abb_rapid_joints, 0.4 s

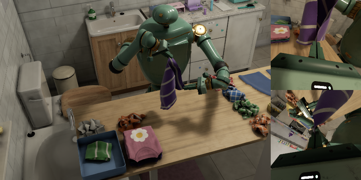R joints 106 34 -44 88 163 -124 148, 479 -112 422, -7 69 -72, -58 -61 -53, 2. L joints 72 12 -40 69 152 -110 -31, 524 -28 211, -44 -86 -27, -89 46 1, 2. Torso joints 238. Base. Camera 1736 -584 1243, -77 16 -62, 26 96 -7
T_ROB_R: MoveAbsJ [106.4,34.1,-44.0,88.4,162.7,-124.5,148.5], vmax, fine, tool0;
T_ROB_R: g_MoveTo 2.0;
T_ROB_L: MoveAbsJ [72.2,11.5,-40.0,68.6,151.7,-109.8,-31.1], vmax, fine, tool0;
T_ROB_L: g_MoveTo 1.9;
Set_torso [237.8];
Set_base [0.0,0.0,0.0];

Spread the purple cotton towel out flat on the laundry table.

T_ROB_R: MoveAbsJ [106.1,33.2,-43.0,86.2,157.6,-127.8,141.4], vmax, fine, tool0;
T_ROB_R: g_MoveTo 3.0;
T_ROB_L: MoveAbsJ [71.7,19.1,-37.5,80.8,140.2,-98.8,-23.6], vmax, fine, tool0;
T_ROB_L: g_MoveTo 2.9;
Set_base [0.1,0.0,0.0];
